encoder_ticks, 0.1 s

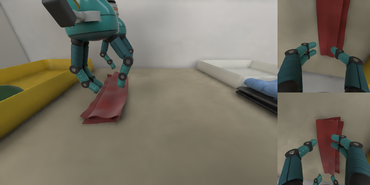R joints 122 26 -84 98 96 -87 7, 394 69 69, 0 -11 -99, -1 99 -11, 38, tips 0 -28 145, 12 28 146, -12 28 146. L joints 108 48 -72 82 93 -84 -32, 577 74 71, 0 -12 -99, -2 99 -12, 38, tips 0 28 145, 12 -28 147, -12 -28 146. Torso joints 386. Base. Head 0 29. Camera 187 0 157, 88 0 -48, 0 -100 0
3435,2340,1098,3166,3145,1052,2131,38,0,-28,145,12,28,146,-12,28,146,3272,2588,1225,2977,3112,1097,1690,38,0,28,145,12,-28,147,-12,-28,146,386,0,0,2048,2049,2374

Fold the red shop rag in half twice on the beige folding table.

3421,2327,1103,3177,3122,1084,2151,29,0,-20,143,12,22,145,-12,22,145,3273,2586,1210,2953,3099,1075,1670,28,0,20,144,12,-21,146,-12,-22,145,386,0,0,2048,2049,2375
